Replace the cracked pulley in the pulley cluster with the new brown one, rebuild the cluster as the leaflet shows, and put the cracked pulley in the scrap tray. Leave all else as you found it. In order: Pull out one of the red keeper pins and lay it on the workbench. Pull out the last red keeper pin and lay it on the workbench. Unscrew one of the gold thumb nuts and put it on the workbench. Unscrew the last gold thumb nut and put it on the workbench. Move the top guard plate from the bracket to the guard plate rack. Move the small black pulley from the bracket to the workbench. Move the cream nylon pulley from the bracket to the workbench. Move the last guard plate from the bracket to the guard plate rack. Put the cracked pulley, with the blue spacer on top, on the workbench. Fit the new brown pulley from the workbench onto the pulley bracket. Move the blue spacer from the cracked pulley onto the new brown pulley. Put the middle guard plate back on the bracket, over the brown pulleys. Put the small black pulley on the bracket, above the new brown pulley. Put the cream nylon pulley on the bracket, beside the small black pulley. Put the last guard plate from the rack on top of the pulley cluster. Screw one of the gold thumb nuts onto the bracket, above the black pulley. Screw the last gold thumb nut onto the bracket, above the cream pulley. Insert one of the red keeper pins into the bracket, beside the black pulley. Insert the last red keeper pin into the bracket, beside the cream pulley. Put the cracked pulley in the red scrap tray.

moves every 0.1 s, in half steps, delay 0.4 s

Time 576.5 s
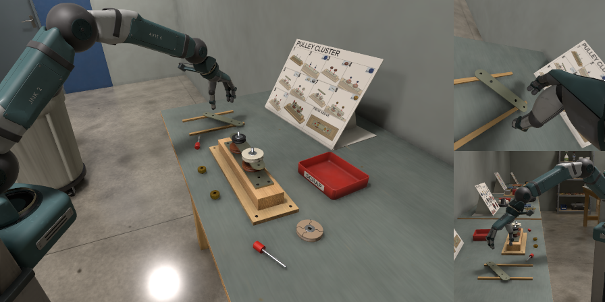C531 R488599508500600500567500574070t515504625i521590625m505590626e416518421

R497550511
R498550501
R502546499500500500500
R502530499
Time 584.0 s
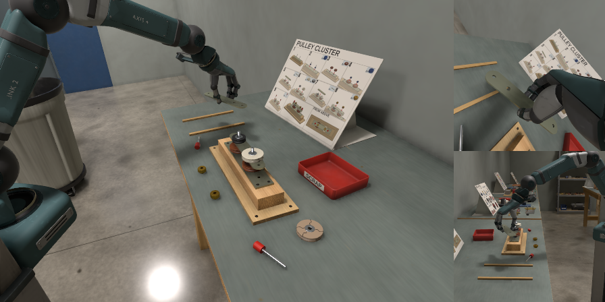C531 R492586482499600502577500564028t516525624i521568625m503568625e410505407

R518498417500514500500
R519498419500514500500
R520498420500514500500
R521496422498514501500
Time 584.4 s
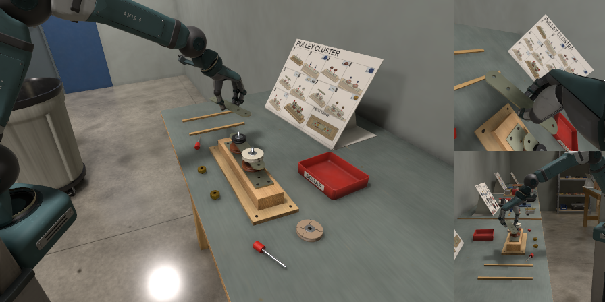C531 R496585465499600502583500556028t516525624i521568625m503568625e408500399

R524498423498514501500
R525498425500514500500
R522498428500514500500
R519498435500512500500
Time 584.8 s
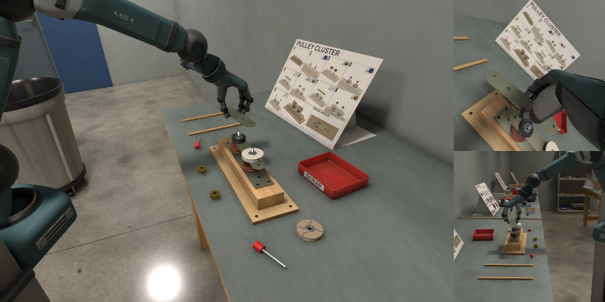C531 R500585449500600502588499547028t516525624i521568625m503568625e405498392

R515502441500510500500
R512510448500510500500
R506524465
R502532483
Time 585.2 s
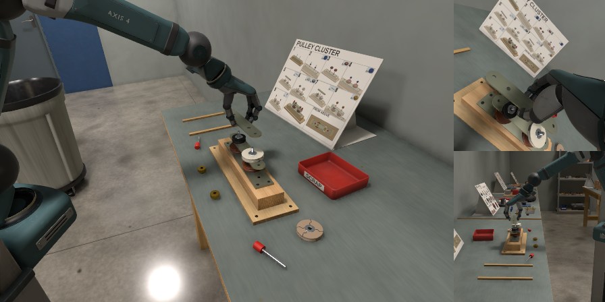C531 R504584435499600502593500538028t516525624i521568625m503568625e405496388

R501524493
R500510496500500500500
hold
hold
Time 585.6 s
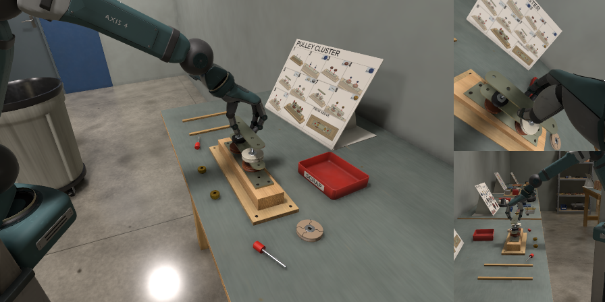C531 R506588426500600502595500532028t516525624i521568625m503568625e405496385

hold
R500500500
R498500501
R498502501
R498502501
R500504500
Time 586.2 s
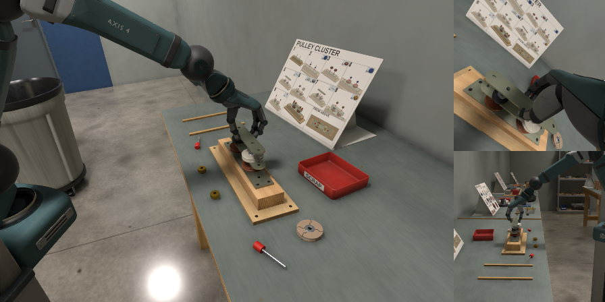C531 R506590425500600502595500532028t516525624i521568625m503568625e406497385

R500504500
R500504500
R500504500
R500504500
R499504498t501522494m501492497
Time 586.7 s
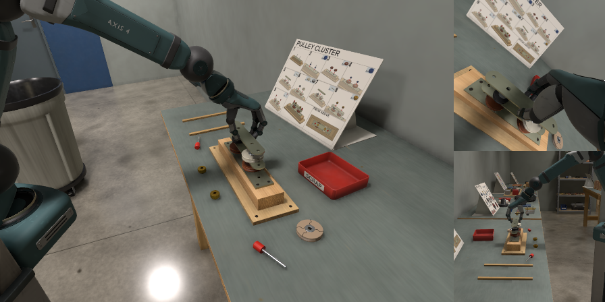C531 R506590426500600502595500532028t516525624i521568625m503568625e406497385

R499504498
R498506501
R498506501
R500506500
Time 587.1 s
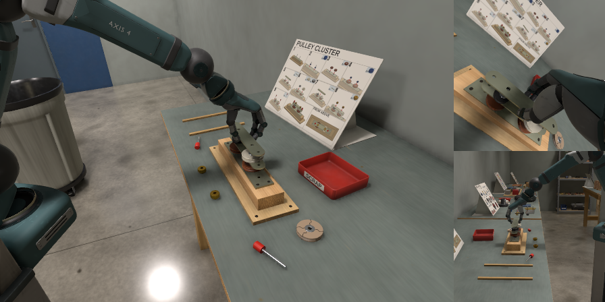C531 R506591426500600502595500532028t516525624i521568625m503568625e407497386

R500504500
R500504500
R500504500
R498504501
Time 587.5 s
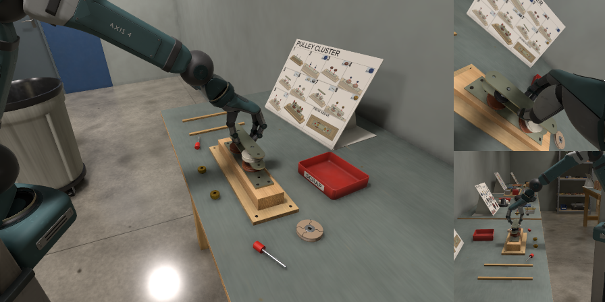C531 R505593426500600502595500532028t515524624i521568625m504568625e407497386

R498504501
R498504501
R500504500
R500504500
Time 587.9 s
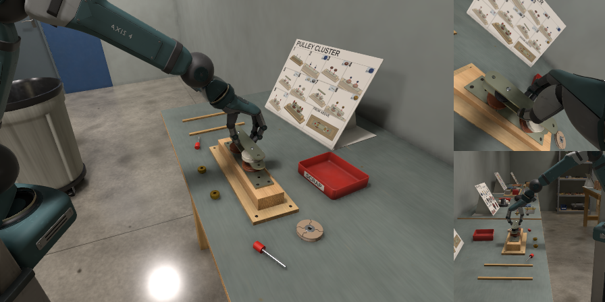C531 R506594426500600502595500532028t515524624i521568625m504568625e408497386

R500498500
hold
hold
hold
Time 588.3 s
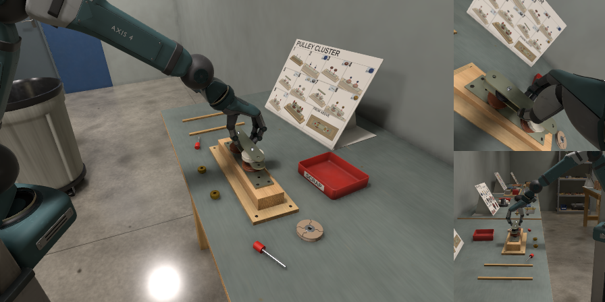C531 R505595426500600502595500532028t515525624i521568625m504568625e408497386

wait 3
R500500500
R500502500
R500504500
R500504500
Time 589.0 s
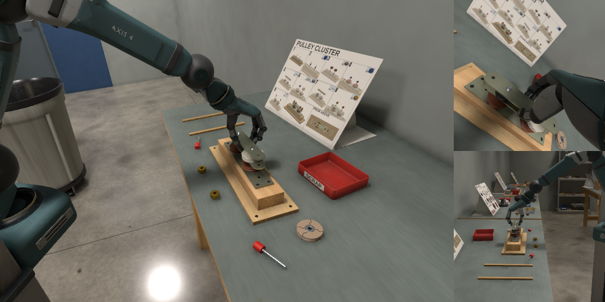C531 R506594426500600502595500532028t515524624i521568625m504568625e408497386

R500504500
hold
R500502500
R500502500
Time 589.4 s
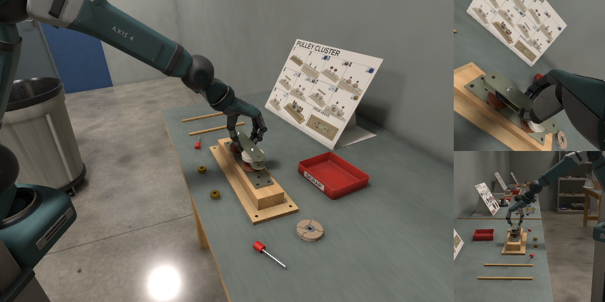C531 R506595426500600502595500532028t515524624i521567625m504568625e408497386

R500504500
hold
Rt503523493
hold
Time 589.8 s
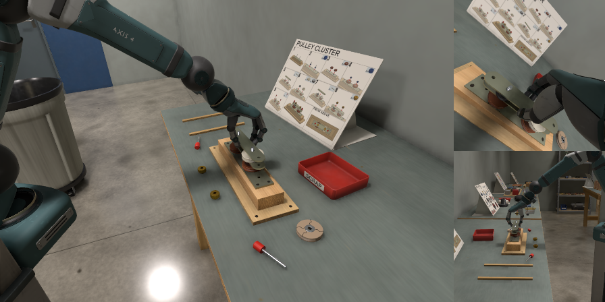C531 R506596426500600502595500532028t515524624i521567625m504568625e408498386

hold
Rt501514497i500491498m500495499
Rt500502500i500498500m500499500
Rt500498500i500502500m500502500
Rt500496500i500504500m500504500
Rt500493500i500508500m500508500
Rt500487500i500513500m500512500
Rt500491500
Ri500506500
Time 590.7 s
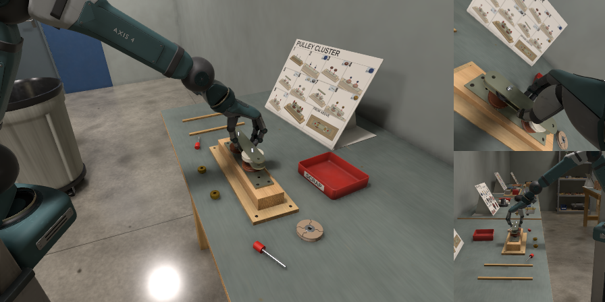C531 R506596426500600502595500532033t515522625i521570625m504570625e409498386

hold
hold
hold
hold
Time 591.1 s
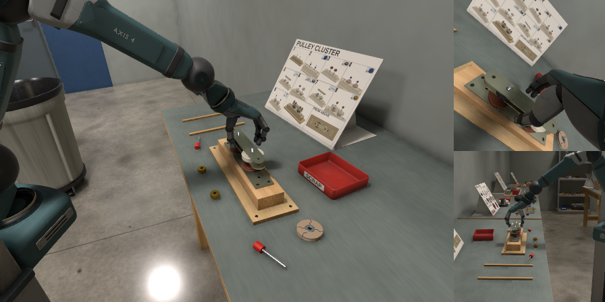C531 R506596426500600502595500532055t515512625i521582626m504581625e409498386

R498484501498498501500
R497466502
R492454502499496498500
R484454504499496498500
R466468509498494501500
R449486515498492501500
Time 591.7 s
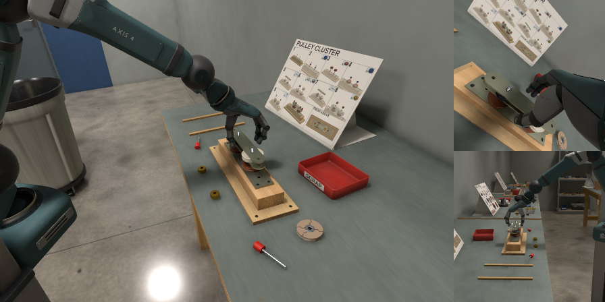C531 R505594426499600501594500533056t515511625i521582626m504582625e408498386

R435500520500490500500
R428506522500490500500
R425514521500490500500
R426522518500490500500
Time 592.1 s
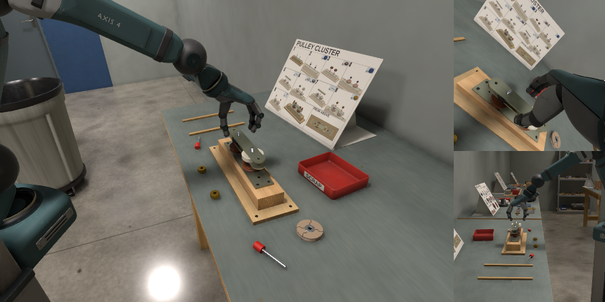C531 R500586427500600500593500536056t515511625i521582626m504582625e402495385

R435536515501492502500
R444548510499492503500
R456556511
R463558511500494500500
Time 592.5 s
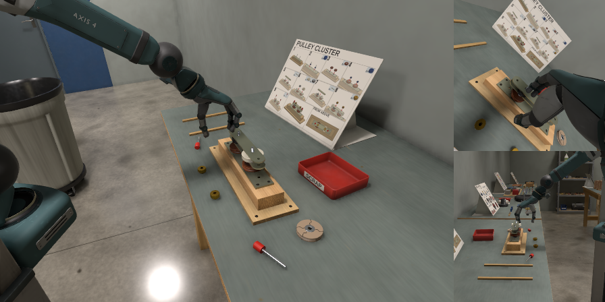C531 R486588430501600500590499543056t515511625i521582626m504582625e393492383

R475556509
R484554504500498500500
R494552501
R497546499
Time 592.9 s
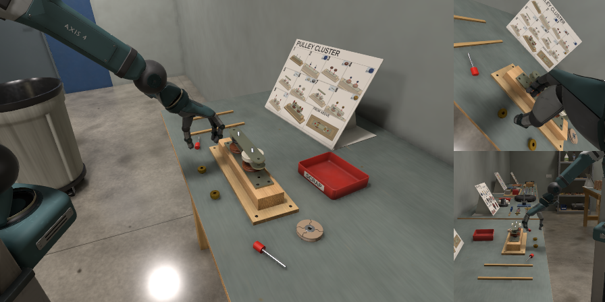C531 R475598432500600500588500547056t515511625i521582626m504582625e390491382

R500528500
hold
hold
hold
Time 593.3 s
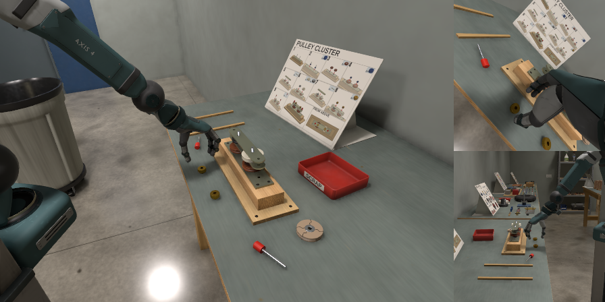C531 R472609433500600500587500549056t515511625i521582626m504582625e395493386

Ri499501500m500499500
Rt500495501i498507501m500490497
Rt500486500i496515500m501471480
Rt500480499i495520498m502465461
Rt500482498i496516497m502474459
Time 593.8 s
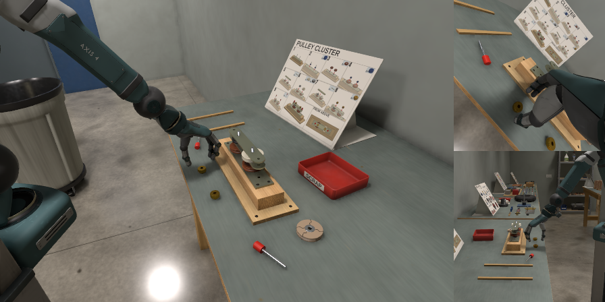C531 R472612433500600500587500549056t515511625i521582626m504582625e397494387

hold
hold
Rm500499494
Rm500500495
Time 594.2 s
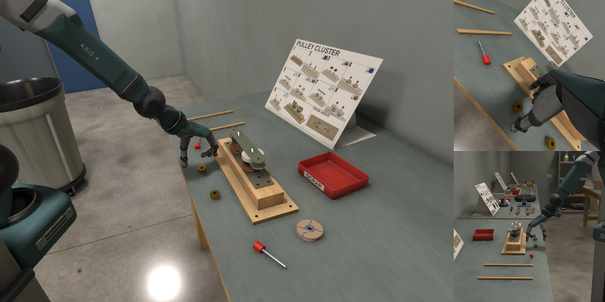C531 R472612433500600500587500549068t515492624i516603624m505546589e397493387

hold
hold
hold
hold
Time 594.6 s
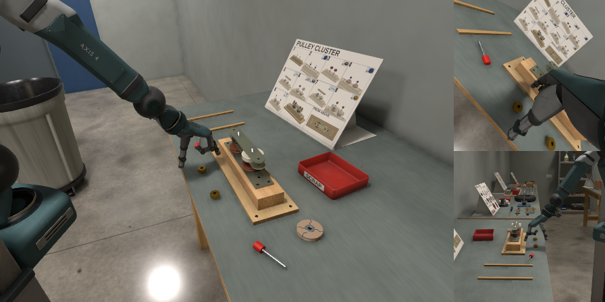C531 R472612433500600500587500549072t515488623i515606624m506543576e397493387

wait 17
Rt500511501i500482502
hold
Rt500515501i500485501
Rt500512500i500489500
Rt500513500i500489500
Rt500513500i500490500
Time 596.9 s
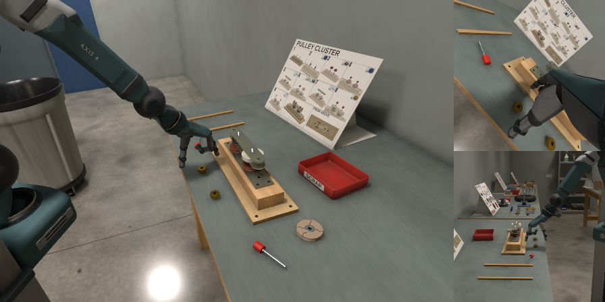C531 R472612433500600500587500549056t515496624i515592626m506543574e397493387

Rt500510500i500495500
Rt500503500
Rt500502500
Ri500496500
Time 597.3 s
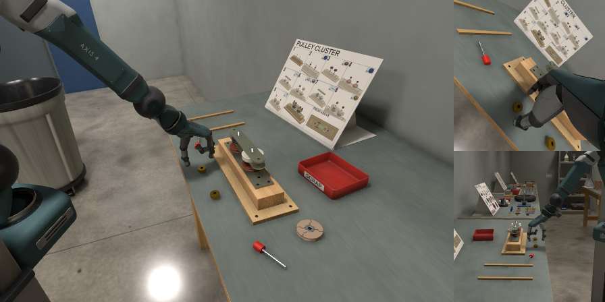C531 R472612433500600500587500549037t515509624i515580626m506543574e397493387

Rt501509499i501489498m500500498
Rt500501500i499500500m501500500
R500502500i499504500m500500501
R500506500m500500501
R500510500i500502500
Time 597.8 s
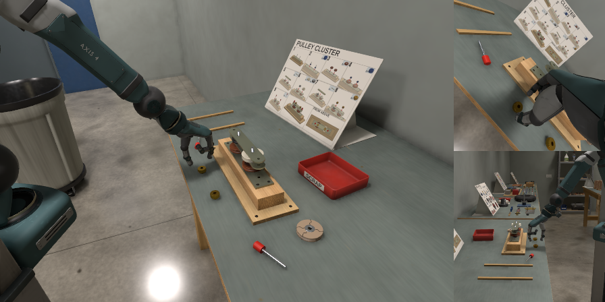C531 R472612433500600500587500549029t515516624i515576626m506543574e397493387

R498512501
R498514501
R497516499
R499516498
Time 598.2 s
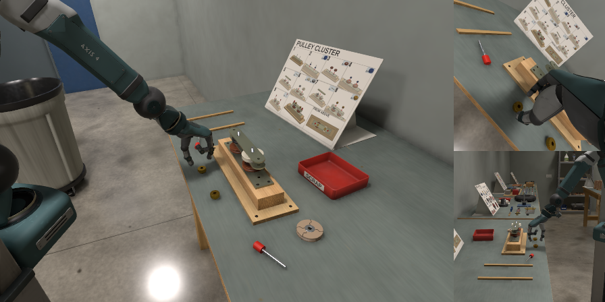C531 R472612433500600500587500549027t515517624i515576625m506543574e398494387

R499516498
R500516500
R499514498
R499512498
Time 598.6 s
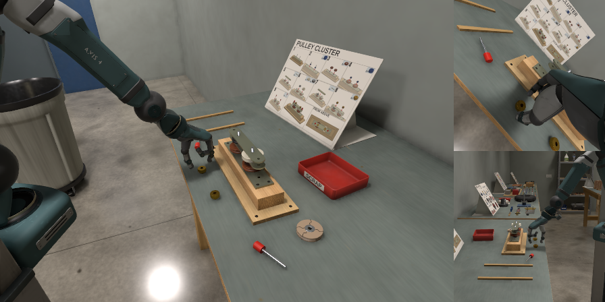C531 R472615433500600500587500549028t515517624i515576625m506543574e400494388

R499512498
R500510500
hold
hold
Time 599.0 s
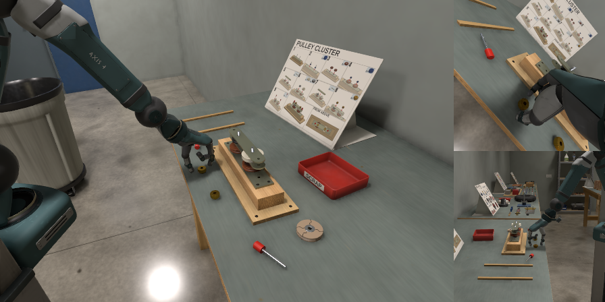C531 R472618433500600500587500549028t515517624i515576625m506543574e402496389

hold
Rt500506500i500495500
hold
Ri500495500
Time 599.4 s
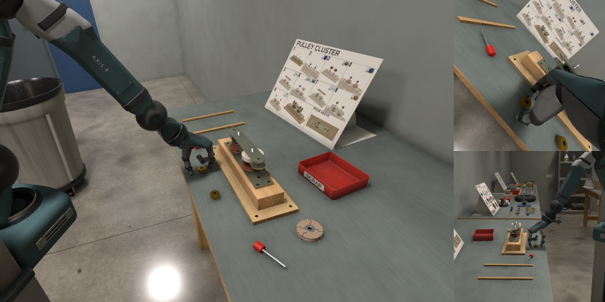C531 R472620433500600500587500549028t515517624i515576625m506543574e403496390

Rt500505500i500495500
Rt500504500i500495500
Rt500504500i500495500
Rt500505500i500495500
Rt500505500i500495500
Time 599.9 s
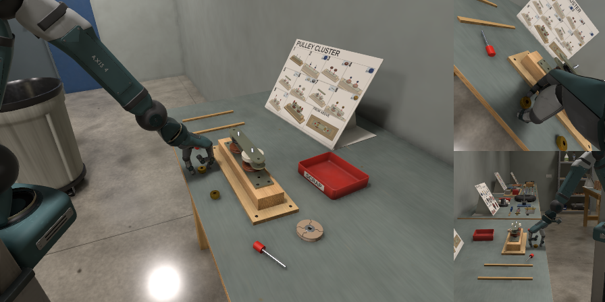C531 R472620433500600500587500549020t515522625i515572625m506543574e403496390

Rt500505500i500497500
Rt500504499i500495499
Rt500509497i501490497m500500497
Rt501513496i502486496
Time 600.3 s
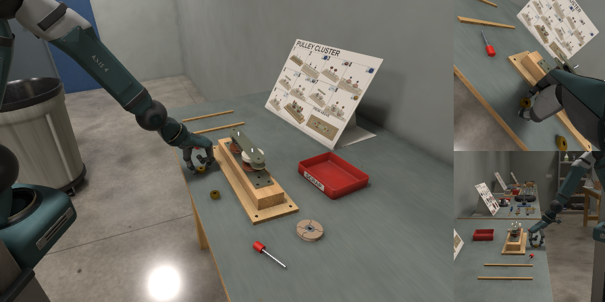C531 R472620433500600500587500549013t515527625i515567626m506543574e403496390

Rm500500497
Rt501513496i502486496m500500497
Rm500500497
Rm500500497
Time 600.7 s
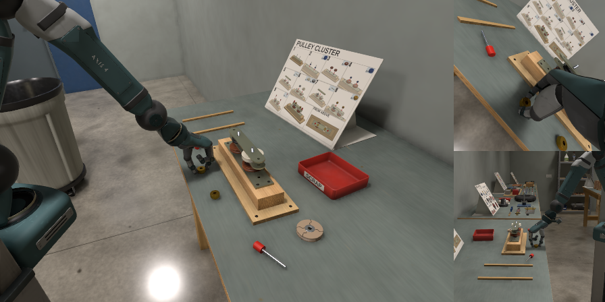C531 R472620433500600500587500549011t515529625i515565626m506543574e403496390

hold
Rm500500497
hold
hold
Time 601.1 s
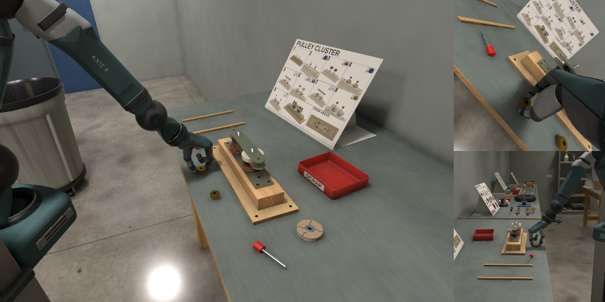C531 R472620433500600500587500549010t516529624i515564625m506544569e403496390

Rm500500497
hold
hold
R500480500t500513497m500501499
R500460500
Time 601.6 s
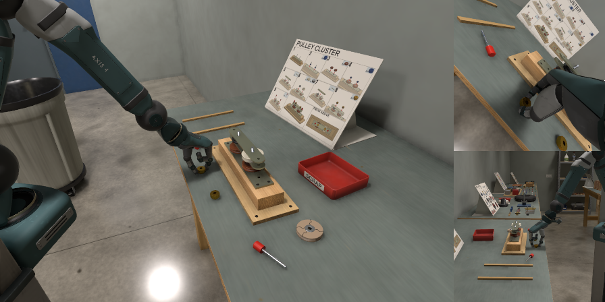C531 R472620433500600500587500549010t516529624i515564625m507544566e403496390

R500446500
R500444500
R505436502
R511428503
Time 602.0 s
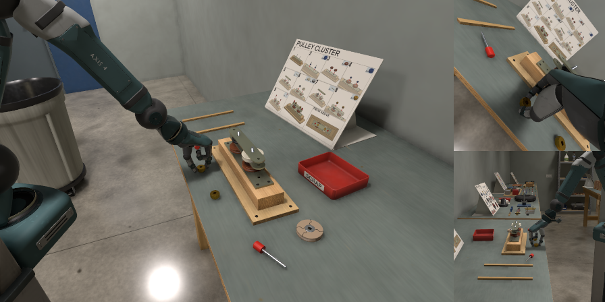C531 R472617433500600500587500549010t515529624i515564625m507544563e402496390

R519424501500502500500
R527424499
R535424501500504500500
R542428506
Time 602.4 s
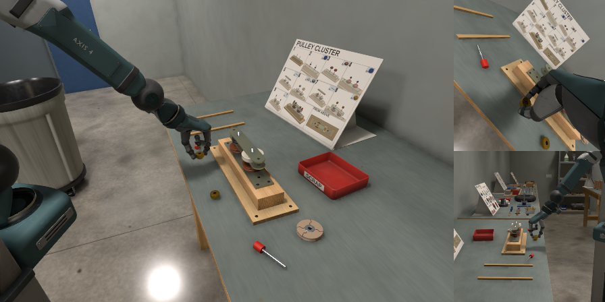C531 R473605433500600500587500549010t515529624i515564625m507545563e394492385

R550442509500504500500
R562458509500504500500
R570474511500504500500
R574486514500504500500
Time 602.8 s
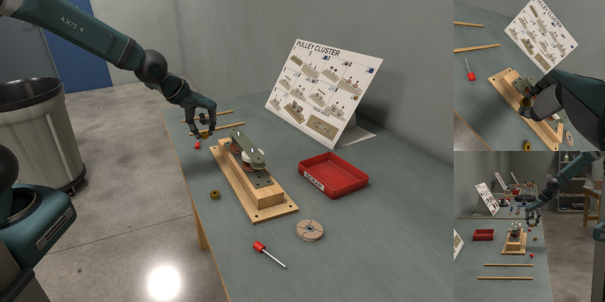C531 R478589433500600500588499547010t515529624i515564625m507545563e388490382

R567500513500504500500
R555512508
R533528502
R515538498
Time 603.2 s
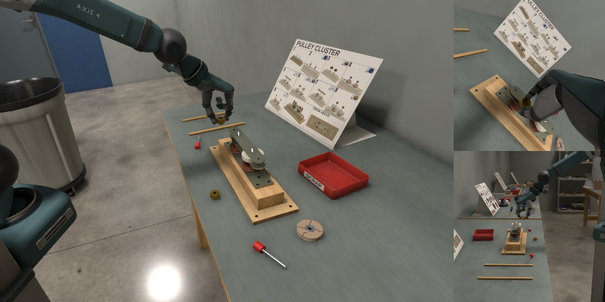C531 R491581436500600500590500544010t515529624i515564625m507545563e394492384

R503530496
hold
hold
hold
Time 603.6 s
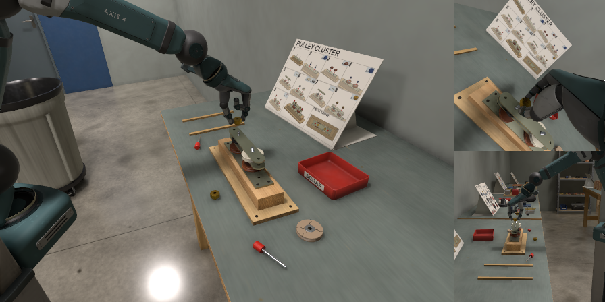C531 R501585437500600500590500543010t515529624i515564625m507545563e403496388

hold
R501500502500502500500
hold
hold
R500502500500500500500
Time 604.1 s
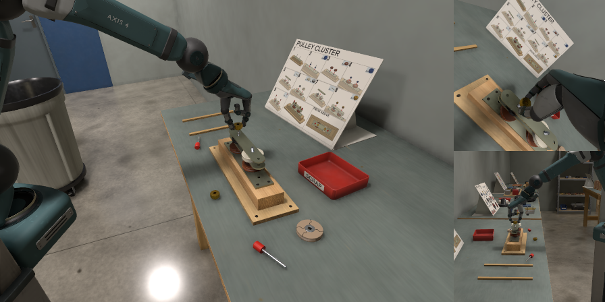C531 R501588437500600500590500543010t515529624i515564625m507545563e405496388

R500504500
R502506499
R502506499
R500506500
R497506499
